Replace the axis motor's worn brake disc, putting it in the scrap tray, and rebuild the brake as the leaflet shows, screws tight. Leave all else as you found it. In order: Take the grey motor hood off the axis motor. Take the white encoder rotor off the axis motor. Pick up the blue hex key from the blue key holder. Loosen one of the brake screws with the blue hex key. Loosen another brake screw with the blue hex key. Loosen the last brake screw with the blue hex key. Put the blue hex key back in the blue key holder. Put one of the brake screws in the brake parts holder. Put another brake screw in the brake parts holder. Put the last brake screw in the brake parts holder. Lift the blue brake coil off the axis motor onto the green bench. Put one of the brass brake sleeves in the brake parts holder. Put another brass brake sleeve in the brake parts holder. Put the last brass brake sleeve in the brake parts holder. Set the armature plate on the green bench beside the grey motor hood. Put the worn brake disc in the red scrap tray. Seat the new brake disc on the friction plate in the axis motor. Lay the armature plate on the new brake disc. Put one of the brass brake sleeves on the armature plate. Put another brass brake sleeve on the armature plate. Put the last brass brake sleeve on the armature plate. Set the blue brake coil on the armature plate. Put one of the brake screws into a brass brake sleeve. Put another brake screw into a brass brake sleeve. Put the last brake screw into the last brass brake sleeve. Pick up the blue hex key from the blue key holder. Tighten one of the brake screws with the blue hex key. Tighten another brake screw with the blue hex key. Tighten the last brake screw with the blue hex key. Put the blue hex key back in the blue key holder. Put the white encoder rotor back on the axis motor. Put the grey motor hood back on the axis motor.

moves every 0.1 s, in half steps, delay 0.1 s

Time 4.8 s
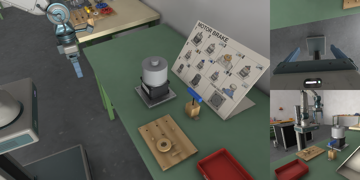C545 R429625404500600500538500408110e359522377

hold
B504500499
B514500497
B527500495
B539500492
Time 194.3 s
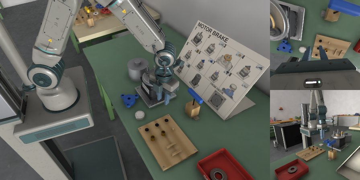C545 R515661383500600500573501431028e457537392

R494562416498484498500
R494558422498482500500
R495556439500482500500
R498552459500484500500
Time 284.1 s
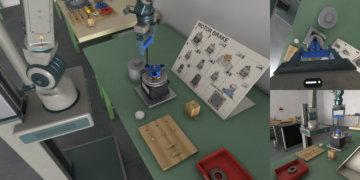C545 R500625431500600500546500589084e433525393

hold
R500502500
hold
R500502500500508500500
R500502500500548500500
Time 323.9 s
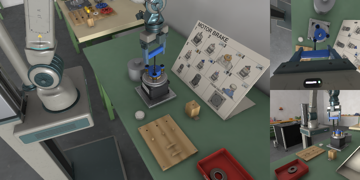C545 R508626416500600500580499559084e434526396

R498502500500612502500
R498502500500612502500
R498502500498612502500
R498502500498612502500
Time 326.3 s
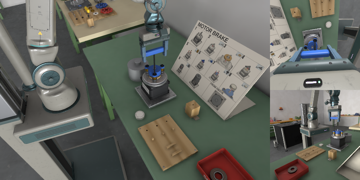C545 R508626416500600500408500462084e433526404

hold
hold
R498500502500490500500
R498496502500476500500
R498488502500480500500
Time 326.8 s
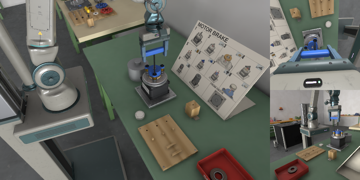C545 R508626416500600500408500461084e433526404

R502476498500488500500
R516462490500474500500
R531460480500452500500
R547494469502442500500
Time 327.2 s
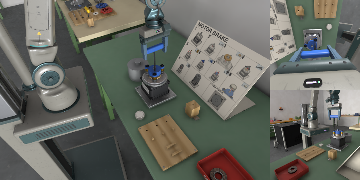C545 R509621416500600500416500446084e432526403

R563532461502442500500
R574556454500442500500
R576564451500442500500
R575566449500442500500
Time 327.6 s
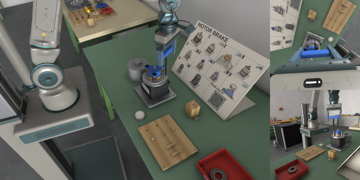C545 R522625408500600500447500415084e443530403

R576566449500442498500
R572562452500442498500
R567558458500442498500
R558550464500442498500
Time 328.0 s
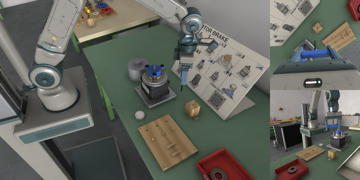C545 R538639397499600500488500401084e462540400

R547544471500442498500
R529536480500442498500
R514530490500446498500
R504518499500466500500
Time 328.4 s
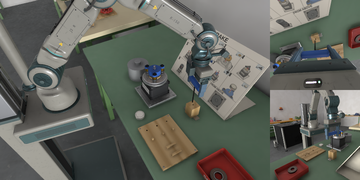C545 R549649391500600500532500405084e472549393

R500508500
hold
hold
hold
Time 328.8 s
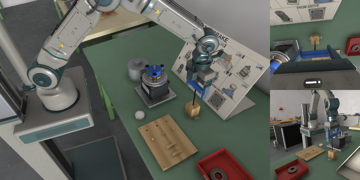C545 R549652391500600500545500411084e474550392

R500502500
R500506500
R500510500
R500510500
hold
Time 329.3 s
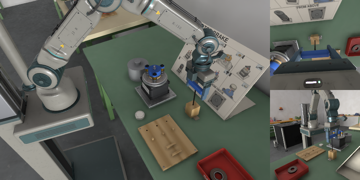C545 R549653391500600500545500411084e474551392

hold
hold
R500520500
R498540500
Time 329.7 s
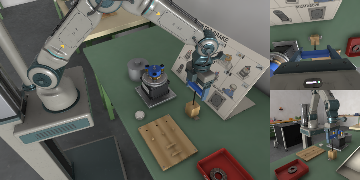C545 R549654391500600500545500411084e475551392

R498544500
R498536500
R498528498
R498520498
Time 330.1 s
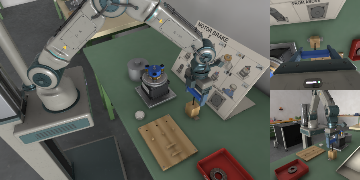C545 R549663391500600500545500411084e477554392

R498512498
hold
hold
hold
R500500500500500500500
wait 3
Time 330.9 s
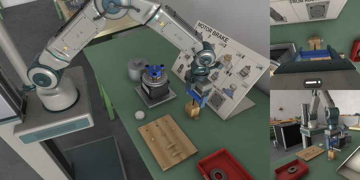C545 R550665391500600500545500411084e479556392

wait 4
R500500500500500500516
hold
hold
hold
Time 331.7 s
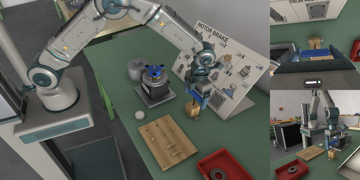C545 R550665391500600500545500411100e479556392

R500496500
R498484500
R498468498
R498448498
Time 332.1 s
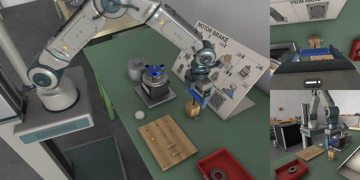C545 R549663391500600500545500411100e478555392

R494438499
R476438500
R453452501
R425476499
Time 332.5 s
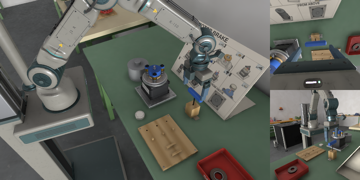C545 R546650391500600500545500411100e472549392

R405500498500500500460
R395512498
R395516500
R395520498
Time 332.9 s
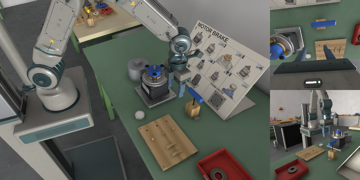C545 R525651390501600500545500411060e459538392

R397524499
R401530499
R407538500
R421558498
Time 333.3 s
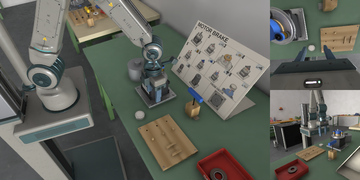C545 R503657390501600500545500411060e448531391

R439576499
R456578499
R466570499
R480560499
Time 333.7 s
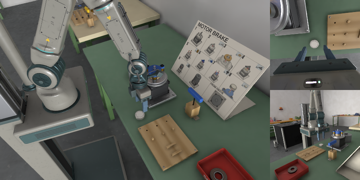C545 R491672390500600500545500411060e453534391

R494552501
R500538500
R500524500
R500510500
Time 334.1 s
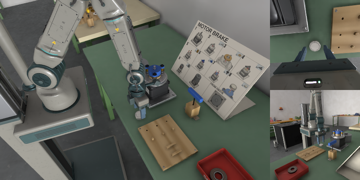C545 R490682389500600500545500411060e463540390

hold
R500500500
hold
R500504500
R500514500
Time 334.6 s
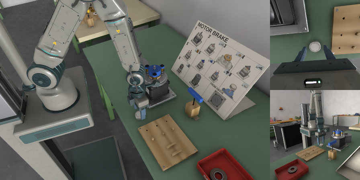C545 R490683390500600500545500411060e464541390

R500524500
R500522500
R502516500
R500508500
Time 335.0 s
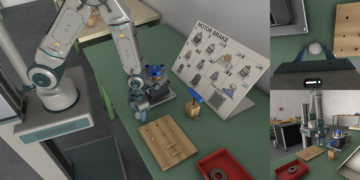C545 R490688390500600500545500411060e467544390

hold
hold
R500500500500500500460
R500500500500500500460
R500500500500500500460
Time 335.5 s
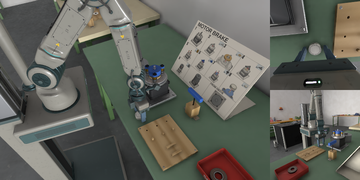C545 R490688390500600500545500411058e468545390

R500500500500500500490
R500500500500500500490
R500500500500500500490
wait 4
R500470500
R502438500
